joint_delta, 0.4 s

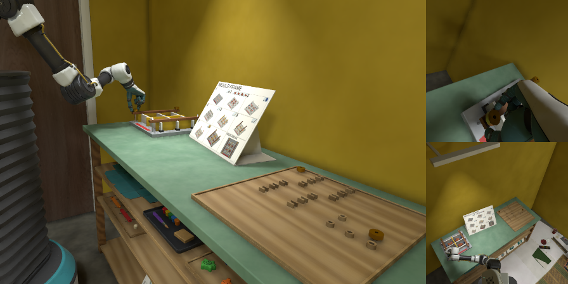R joints 13 27 92 11 -71 27, 514 -435 874, 0 -1 -100, 91 -42 0, 21, tips 15 22 124, 15 72 125, 7 43 72, -10 41 63, -22 40 56. Torso joints 395. Base. Camera -966 -872 1126, 96 1 -27, 2 -100 5

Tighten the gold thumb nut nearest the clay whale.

R501502499509503490493t500505500i500497500m500500502r500499503l501500503 B500500500
